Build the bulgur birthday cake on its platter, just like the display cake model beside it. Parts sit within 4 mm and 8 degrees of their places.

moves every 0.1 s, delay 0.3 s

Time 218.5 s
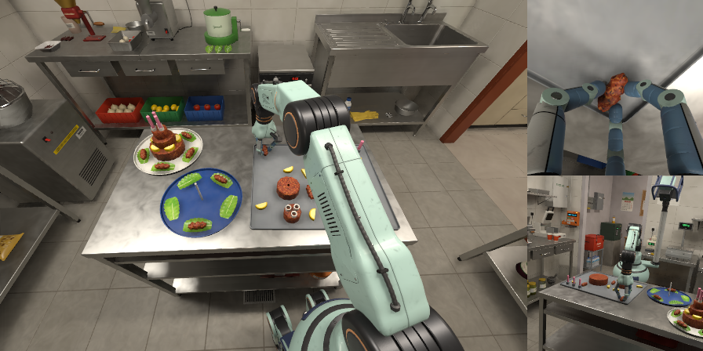C551 R498653411500600500400500491026t500478647i517511646m483511646e521562332 E480552

R455491476500518500500
R453493475500519500500
R453496475500519500500
R452497475500519501500i498496499
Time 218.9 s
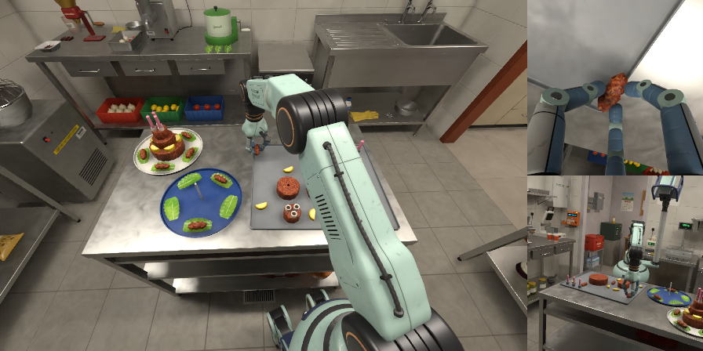C551 R485647404500600500400500509026t500478647i517511646m483511646e514556327 E480552

R452496475500519501500
R453496475499519500500
R453498475499519500500
R453500475500519500500m501496499
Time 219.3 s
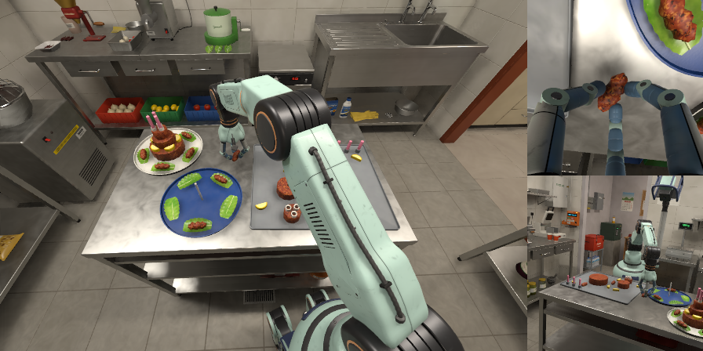C551 R461645392500600501408500540026t500478647i517510647m483511646e505555321 E480552

R452500473500519501500
R455501474500518501500
R461504477500516500500
R470506482500512500500
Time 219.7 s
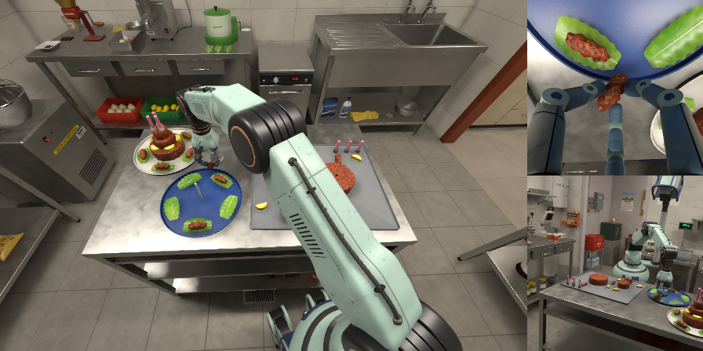C551 R441644381500600500424500565026t500478647i517510647m482510646e495559317 E480552

R479509487500509501500
R488508493500505501500
hold
hold
